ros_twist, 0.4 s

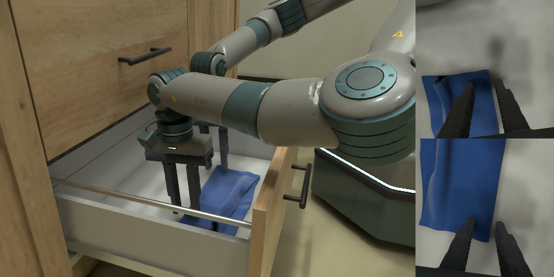R 519 246 137, -9 0 -100, 100 0 -9, 33. L 517 447 138, -9 0 -100, 100 0 -9, 33. Camera 279 958 558, 32 -85 -42, -94 -35 0

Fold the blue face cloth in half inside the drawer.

right_twist: {linear: {x: 0.000, y: 0.000, z: -0.025}, angular: {x: 0.00, y: 0.00, z: 0.00}}
right_gripper: {position: 0.033}
left_twist: {linear: {x: -0.001, y: -0.001, z: -0.029}, angular: {x: 0.00, y: 0.00, z: 0.00}}
left_gripper: {position: 0.033}
